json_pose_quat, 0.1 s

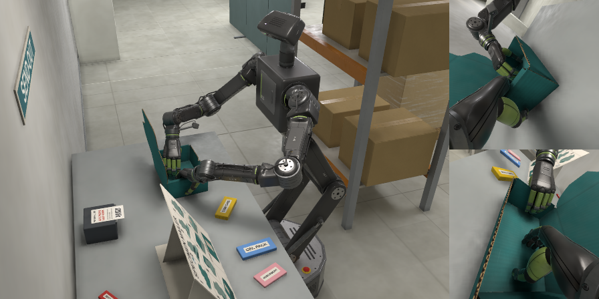R 509 -2 17, 2 0 -100, 24 97 1, 59, tips 15 8 124, 21 82 125, 4 83 125, -13 83 122, -28 85 109. L 505 169 25, 32 -13 -94, -5 99 -16, 15, tips 9 -35 121, 20 -64 124, 4 -65 124, -13 -65 122, -27 -66 109. Base. Camera 792 1600 1119, -25 -81 -53, -95 30 -1
{"right": {"position": [0.509, -0.002, 0.017], "rotation": [0.008, 0.121, 0.993, 0.003], "gripper": 0.059, "thumb": [0.015, 0.008, 0.124], "index": [0.021, 0.082, 0.125], "middle": [0.004, 0.083, 0.125], "ring": [-0.013, 0.083, 0.122], "little": [-0.028, 0.085, 0.109]}, "left": {"position": [0.505, 0.169, 0.025], "rotation": [0.160, -0.040, 0.984, -0.074], "gripper": 0.015, "thumb": [0.009, -0.035, 0.121], "index": [0.020, -0.064, 0.124], "middle": [0.004, -0.065, 0.124], "ring": [-0.013, -0.065, 0.122], "little": [-0.027, -0.066, 0.109]}, "base": [0.000, 0.000, 0.000]}

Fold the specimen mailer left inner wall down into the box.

{"right": {"position": [0.507, -0.004, 0.002], "rotation": [0.005, 0.121, 0.993, 0.003], "gripper": 0.044, "thumb": [0.015, 0.015, 0.124], "index": [0.021, 0.080, 0.125], "middle": [0.004, 0.082, 0.126], "ring": [-0.012, 0.083, 0.122]}, "left": {"position": [0.506, 0.170, 0.024], "rotation": [0.159, -0.040, 0.984, -0.073], "gripper": 0.000, "thumb": [0.018, -0.063, 0.109], "index": [0.020, -0.048, 0.118], "middle": [0.004, -0.059, 0.122], "ring": [-0.013, -0.063, 0.122], "little": [-0.027, -0.065, 0.109]}}
